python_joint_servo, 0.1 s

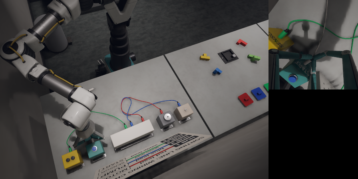R joints 80 66 -80 102 79 -82 -73, 608 -425 13, 11 0 -99, -32 95 -4, 2, tips 0 -9 166, 5 4 166, -5 5 166. Torso joints 280. Base. Camera 815 -343 910, -36 23 -90, 45 89 5
arm.servo_j([1.394, 1.159, -1.395, 1.777, 1.379, -1.435, -1.276])
arm.gripper.move(0.002)
arm.move_thumb(0.000, -0.009, 0.166)
arm.move_index(0.005, 0.004, 0.166)
arm.move_middle(-0.005, 0.005, 0.166)
torso.move(0.280)
base.move(0.000, 0.000, 0.000)

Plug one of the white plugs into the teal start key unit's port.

arm.servo_j([1.394, 1.161, -1.395, 1.779, 1.378, -1.434, -1.277])
arm.gripper.move(0.017)
arm.move_thumb(0.000, -0.014, 0.168)
arm.move_index(0.014, 0.007, 0.168)
arm.move_middle(-0.014, 0.008, 0.168)
